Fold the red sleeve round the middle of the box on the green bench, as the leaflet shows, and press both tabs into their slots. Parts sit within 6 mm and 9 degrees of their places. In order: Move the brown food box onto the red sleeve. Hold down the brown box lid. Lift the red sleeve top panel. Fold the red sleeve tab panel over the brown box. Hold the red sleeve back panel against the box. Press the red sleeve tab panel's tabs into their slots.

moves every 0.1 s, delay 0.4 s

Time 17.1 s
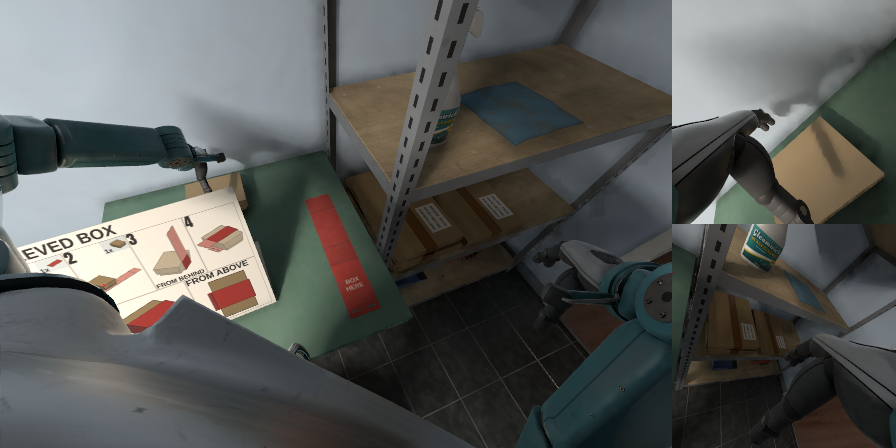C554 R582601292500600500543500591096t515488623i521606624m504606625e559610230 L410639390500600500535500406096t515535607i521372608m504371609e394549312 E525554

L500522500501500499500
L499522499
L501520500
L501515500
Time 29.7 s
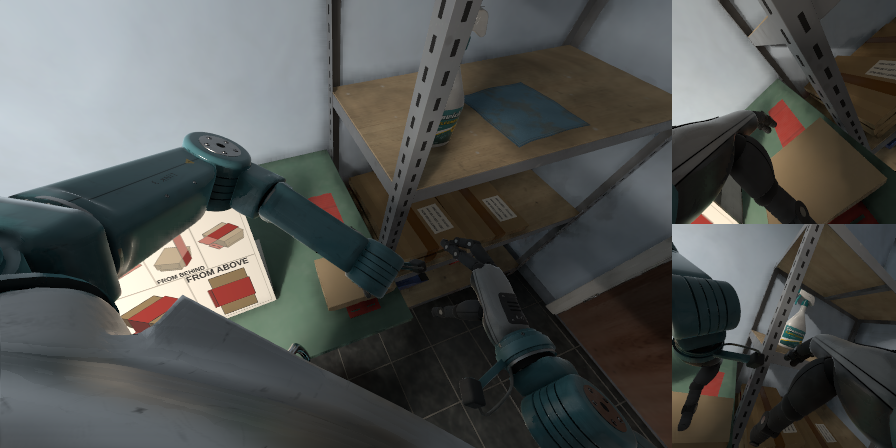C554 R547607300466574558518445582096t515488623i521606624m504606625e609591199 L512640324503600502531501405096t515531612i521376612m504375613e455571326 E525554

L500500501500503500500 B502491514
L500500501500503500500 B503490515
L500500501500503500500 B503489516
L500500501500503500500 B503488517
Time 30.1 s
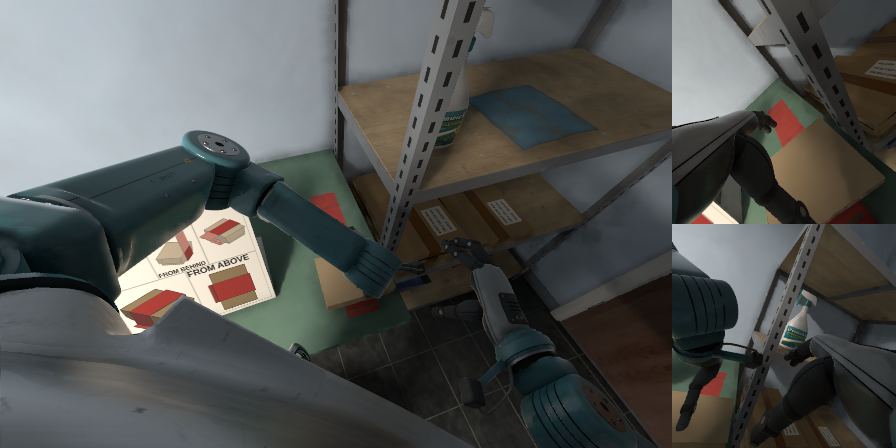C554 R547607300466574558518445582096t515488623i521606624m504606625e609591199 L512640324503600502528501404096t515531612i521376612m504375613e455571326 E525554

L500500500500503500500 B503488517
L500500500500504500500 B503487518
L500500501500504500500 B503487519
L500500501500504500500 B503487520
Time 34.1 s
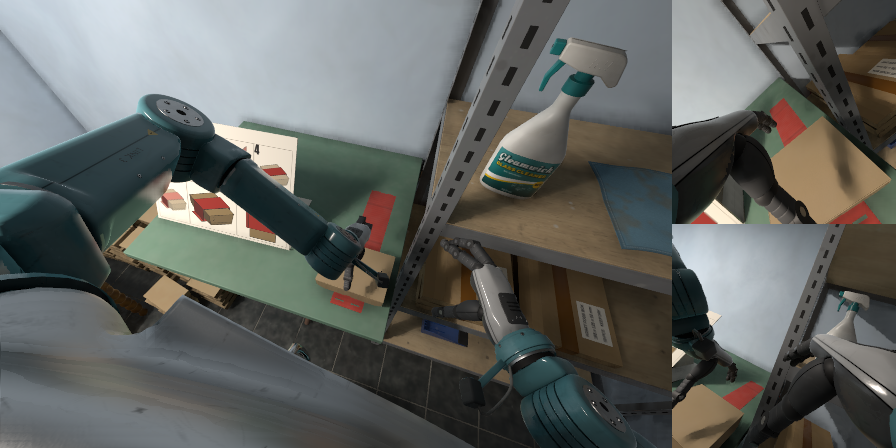C554 R547608300466574558518445582096t515488623i521606624m504606625e609591199 L514640328503600500467501405096t515531612i521376612m504375613e443560331 E525554

L499500500500501500500 B501495507
B501496505
L501500500500501500500 B501497504
B500498503
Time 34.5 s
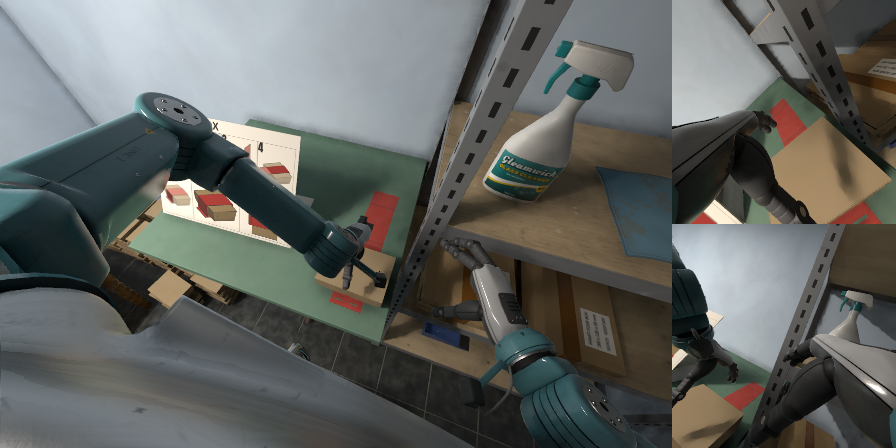C554 R547608300466574558518445582096t515488623i521606624m504606625e609591199 L514640328503600500464501407096t515531612i521376612m504375613e443560331 E525554

hold
hold
hold
hold
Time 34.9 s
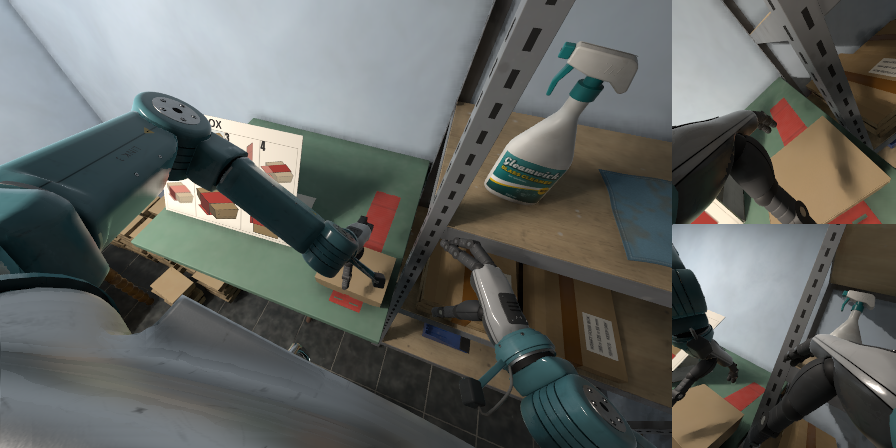C554 R547608300466574558518445582096t515488623i521606624m504606625e609591199 L514640328503600500463501407096t515531612i521376612m504375613e442560331 E525554

R500501500e497504498 L500499500
R500504500e491511493
R500508500e487518490 Le499503502
R500512500e486523490 Le498506504
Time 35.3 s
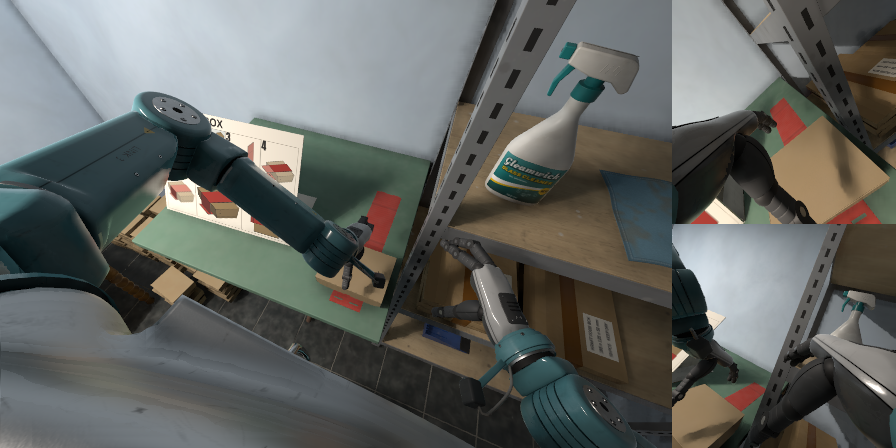C554 R547608300466574558518445582096t515488623i521606624m504606625e609591199 L514640328503600500463501407096t515531612i521376612m504375613e442560331 E525554

R500515500e486526491 Le498508505
R500517500e486527492 Le498508505
R500519500e487527493 Le498509506
R500520500e487528494 L500499500e498510506
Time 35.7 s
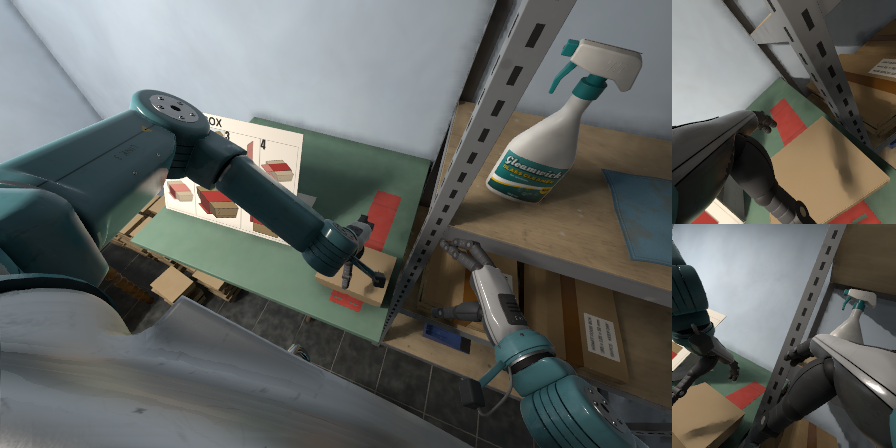C554 R547608300466574558518445582096t515488623i521606624m504606625e605593196 L514638328503600500463501407096t515531612i521376612m504375613e442559331 E525554

R500520500e487528494 Le498511506
R500519500e487527494 Le499510506
R500517500e487525495 L500500500e499509506
R500515500e487521495 Le500508505
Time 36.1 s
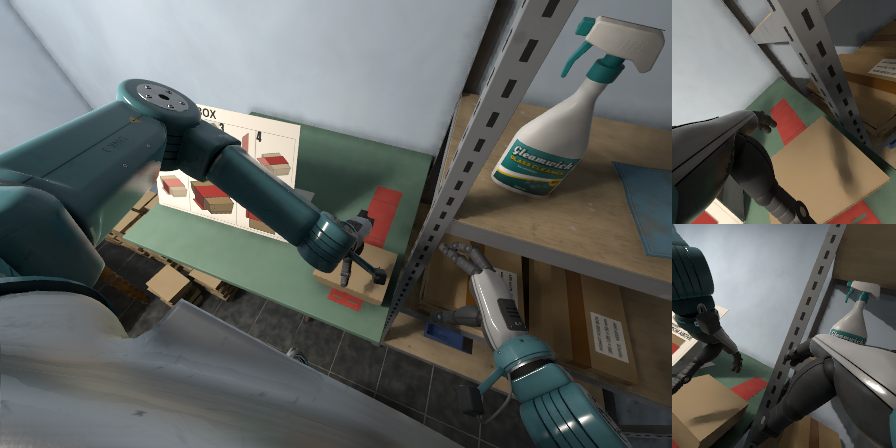C554 R546608298466574558518445582096t515488623i521606624m504606625e599597191 L513631326503600500463501407096t515531612i521376612m504375613e440555332 E525554

R500512500e487517495 L500501500e500507504
R500509500e488514496 Le500505503
R500506500e489510496 L500501500
R500502500e491505497
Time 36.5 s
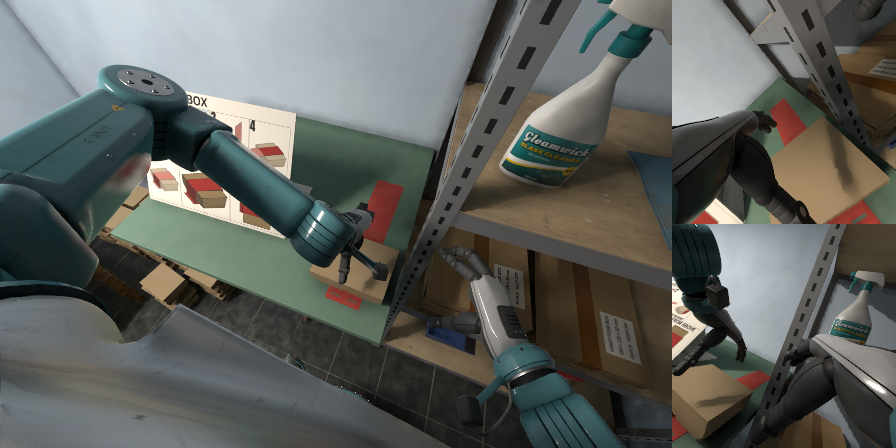C554 R545607296466574558518445582096t515488623i521606624m504606625e593600186 L512622323503600500463501407096t515531612i521376612m504375613e439551332 E525554

hold
hold
hold
hold
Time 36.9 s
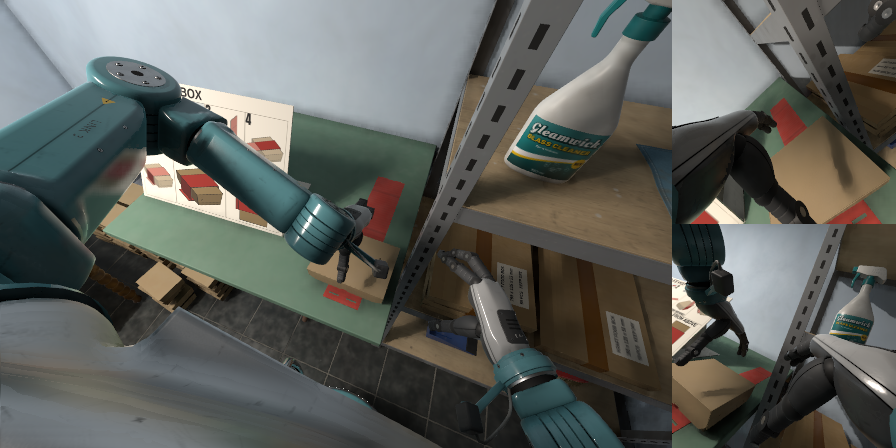C554 R545607294466574558518445582096t515488623i521606624m504606625e587602182 L511618322503600500463501407096t515531612i521376612m504375613e438549332 E525554

Le497506499
Le492520495
L500500500e487531491
Le487534489
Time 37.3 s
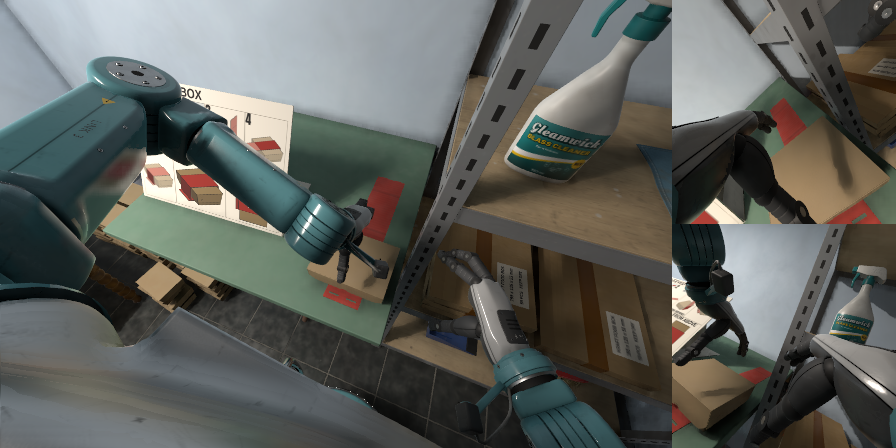C554 R545607294466574558518445582096t515488623i521606624m504606625e586602182 L511618322503600500463501407096t515531612i521376612m504375613e438549332 E525554

Le489534487
Le490534485
Le492533483
Le494533482
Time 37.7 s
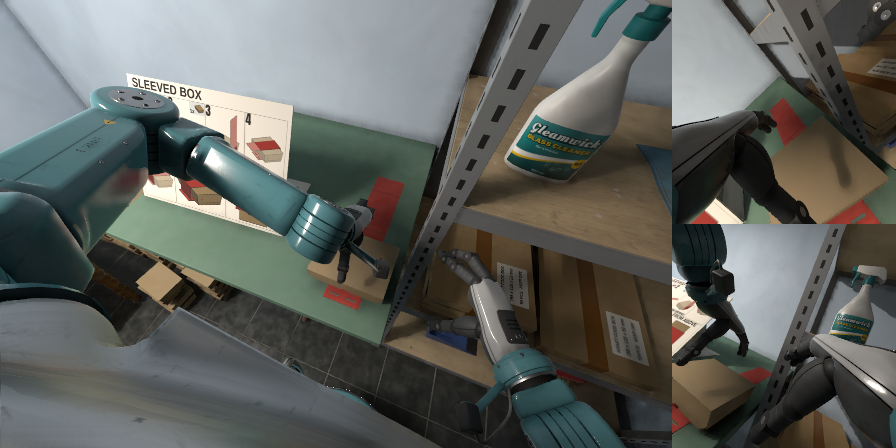C554 R545607294466574558518445582096t515488623i521606624m504606625e586602182 L511618322503600500463501407096t515531612i521376612m504375613e435556330 E525554

Le496532481
Le497532479
Le499531477
Le501531475
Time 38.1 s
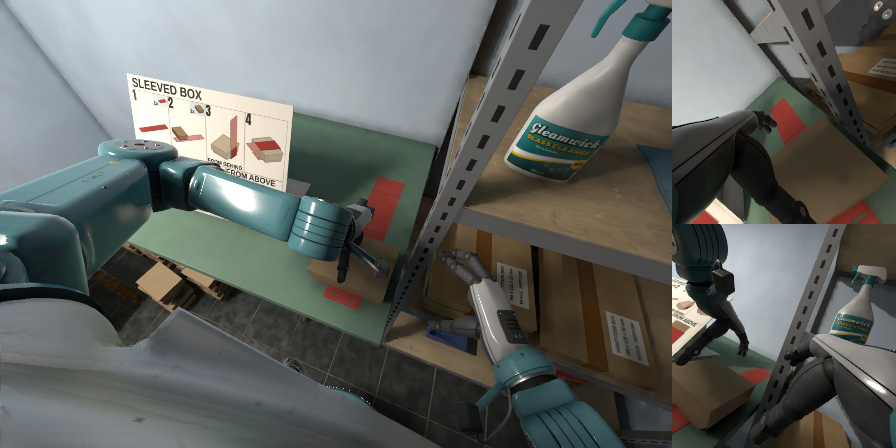C554 R545607294466574558518445582096t515488623i521606624m504606625e586602182 L511618322503600500463501407096t515531612i521376612m504375613e431570324 E525554

Le503530473
Le504526475
hold
hold
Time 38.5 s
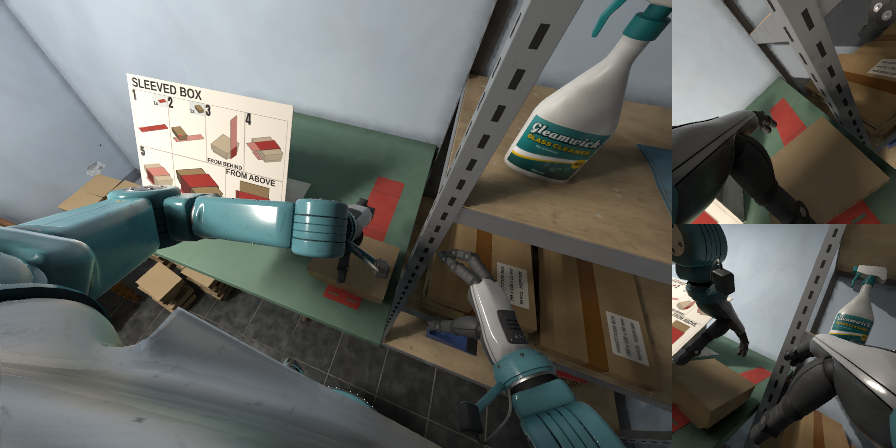C554 R545607294466574558518445582096t515488623i521606624m504606625e586602182 L511618322503600500463501407096t515531612i521376612m504375613e430584315 E525554

hold
hold
Re506498502
Re518493507
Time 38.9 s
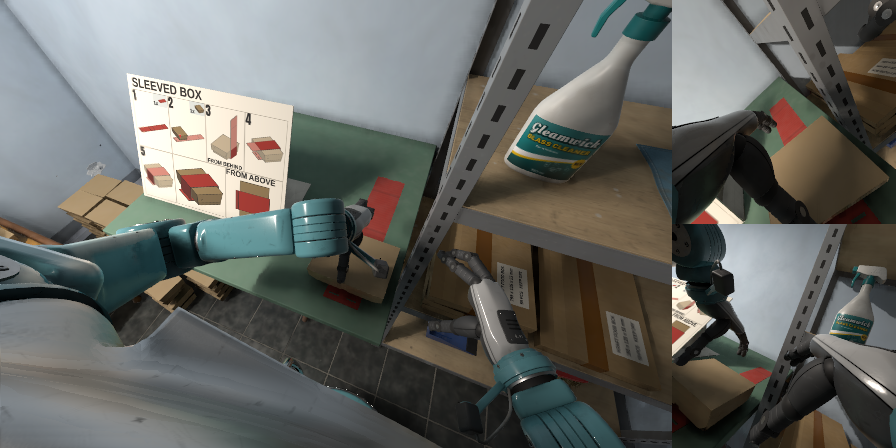C554 R545607294466574558518445582096t515488623i521606624m504606625e586602182 L511618322503600500463501407096t515531612i521376612m504375613e431593306 E525554

R500500500e528489512
Re531486515
Re531484517
Re529483518
Re527483519
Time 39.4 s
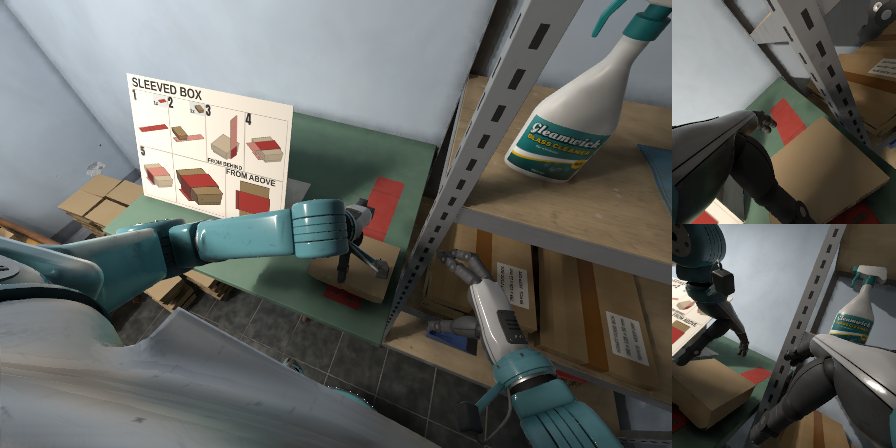C554 R545607294466574558518445582096t515488623i521606624m504606625e589601183 L511618322503600500463501407096t515531612i521376612m504375613e431593306 E525554

Re525482520
Re523482520
hold
Re506494506
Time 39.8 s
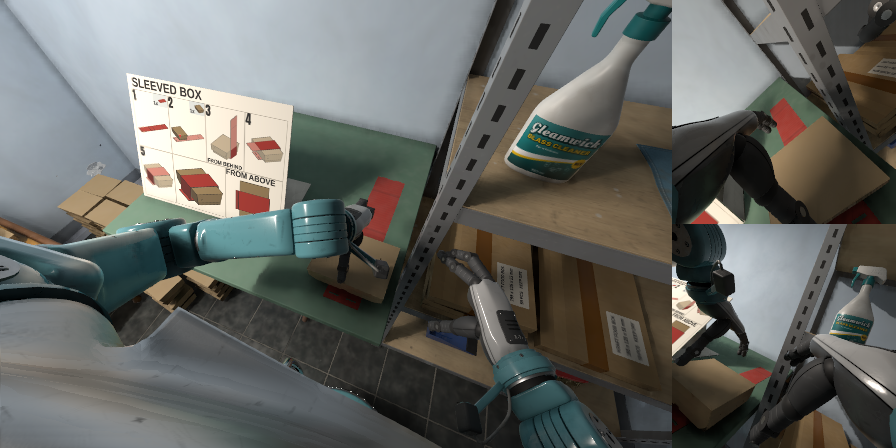C554 R544607294467574558519445581096t515488623i521606624m504606625e602595190 L511618322503600500463501407096t515531612i521376612m504375613e431593306 E525554

hold
hold
hold
Rt500503501i500497501m500496500 L500501505500506500500t500497502i500503503m500504503
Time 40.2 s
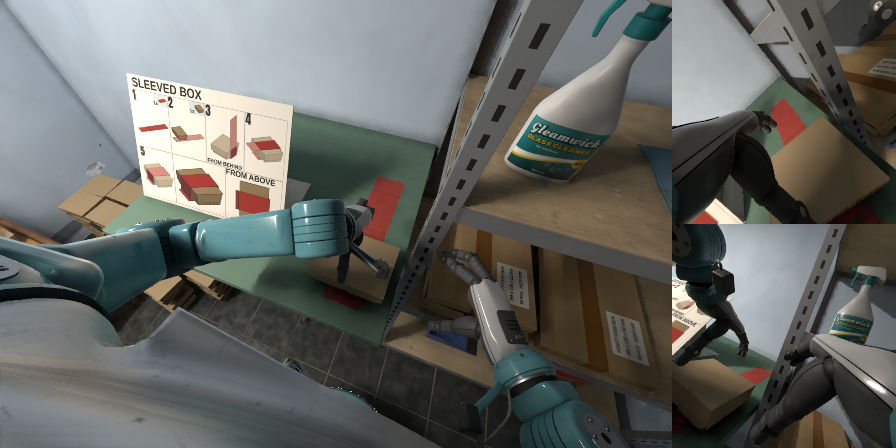C554 R545607294467574558519445581096t515488623i521606624m504606625e610588197 L511618322503600500463501407096t515531612i521376612m504375613e431593306 E525554

Rt500509501i500491501m500491500 L501501511500512500500t500492505i500509507m500509507
Rt500512501i500489501m500488500 L503501517500520500500t500489507i500512508m500512508
Rt500511500i500488500m500488500 L505502522500526500500t500491506i500513509m500512508
Rt500511500i500489500m500488500 L507503525499529500500t500494503i500512507m500512506
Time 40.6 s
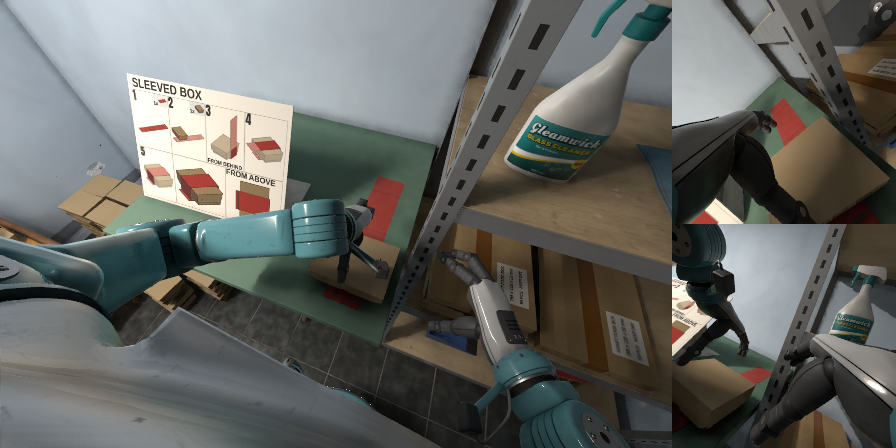C554 R544607294466574558518445582096t515488623i521606624m504606625e611588198 L511618322503600500463501407096t515531612i521376612m504375613e431593306 E525554

Rt500512500i500489500m500488500 L509503527499531500500t500497502i500506504m500504503
Rt500514500i500489500m500488500 L511503526500531499500t500496502i500506502m500505502
R499501501t500512500i500489500m500488500 L512504525500531499500t500493504
R493504506t500511500i500488500m500488500 L512506524500531499500t500495502
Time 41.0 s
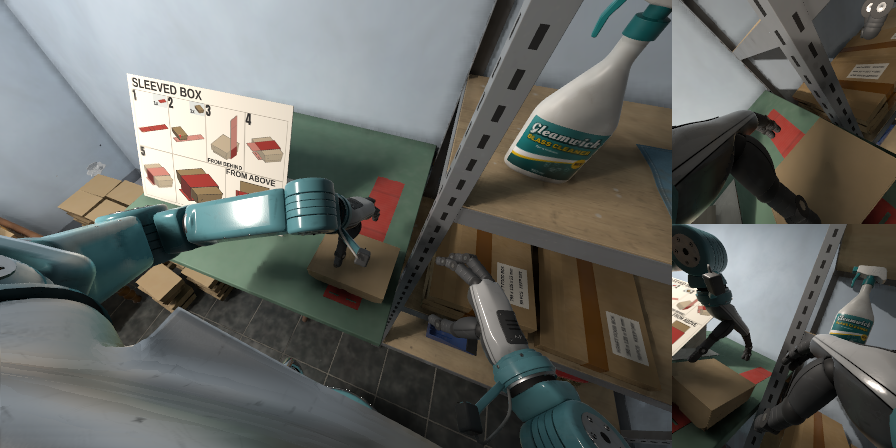C554 R544607294466574558518445582079t515500624i521593626m504594625e611588198 L512619329502600499439501421096t515521618i521387620m504387621e424588310 E525554

R485507513t500509500i500488500m500488500 L512507524499531499500t500495502
R475511523t500509500i500487500m500488500 L512509524500531499500t500496501i500499500m500502500
R467512531t500510500i500494500m500495500 L512510523500531499500t500500501i500496499m500501500
R467505538500501500500t500509500i500494500m500495500e469522543 L512513519500531500500t500495502i500499500m500502500
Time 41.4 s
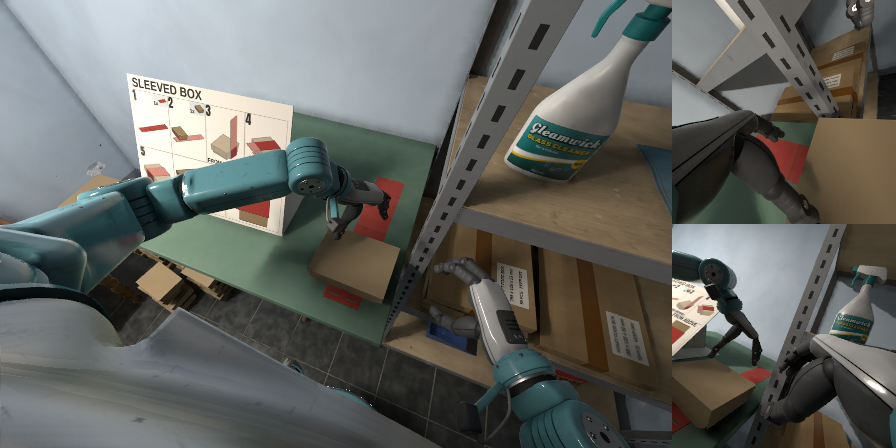C554 R544608294466574558518445582049t515515624i521579626m504579625e611588198 L517621339501600498411500455096t515515622i521398625m504394625e423580316 E525554

R472498539t500503499i500496499m500498499e473514545 L512514516500530500500t501500500i500497499m500499500
R481503529t501510497i500489497m500493498 L509514512501525500500
R489511515499501500500t500501500i500498500m500499500 L506512508501519500500t500502500
R495510505t501509498i500495499m500498500 L503507504501510500500
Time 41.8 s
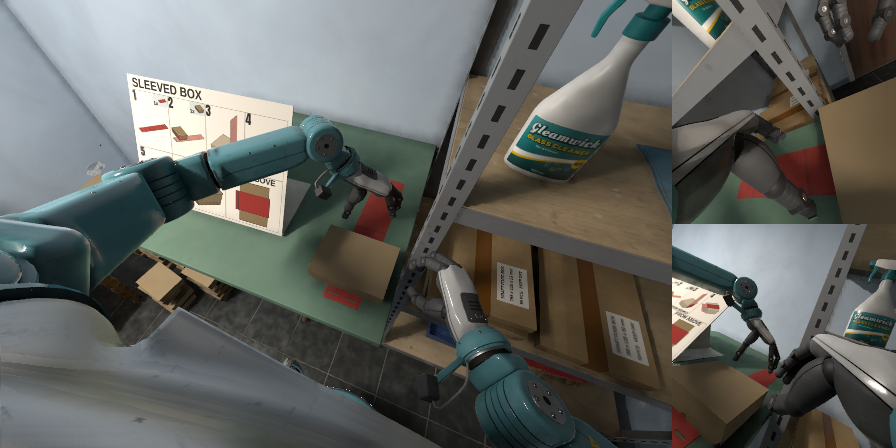C554 R534612303466574558518445582024t515526625i521565626m504565625e601598208 L522624349501600496400501499096t515510623i521399626m504396625e434576322 E525554

Rt499497501i500504501m500501501
L499501500
Ri500504501
hold
